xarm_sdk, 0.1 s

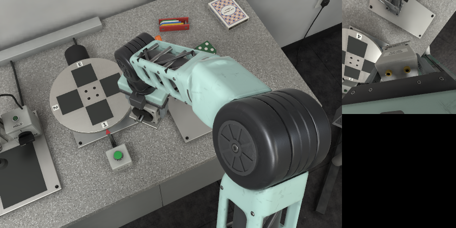R 609 194 183, 0 0 -100, -9 -100 0, 80. Camera 292 11 949, 38 14 -91, 34 -94 0
arm.set_servo_cartesian([609.4, 193.7, 182.7, 180.0, 0.0, -4.9])
arm.set_gripper_position(617)

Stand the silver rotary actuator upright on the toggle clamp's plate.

arm.set_servo_cartesian([623.3, 159.2, 176.6, 180.0, 0.0, 5.7])
arm.set_gripper_position(541)
